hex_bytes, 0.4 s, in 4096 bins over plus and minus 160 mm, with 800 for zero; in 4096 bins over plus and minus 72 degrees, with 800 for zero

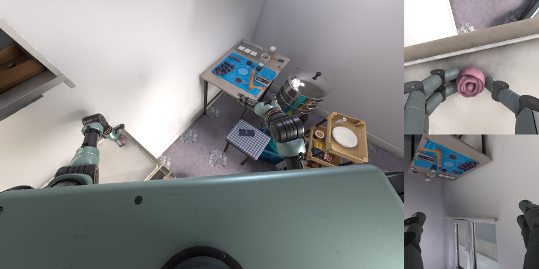R 237 459 403, -7 42 90, -100 0 -7, 126, tips 0 -75 146, 12 74 147, -12 74 147. L -508 786 332, 0 100 0, 58 0 -82, 33, tips 0 25 145, 12 -25 146, -12 -25 146. Base. Camera 1658, 0 90 44, 100 0 0

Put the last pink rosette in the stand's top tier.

80080080080080080000080080080080080080080080080081785B629800800800DB78008008008008008008008157FA800800800
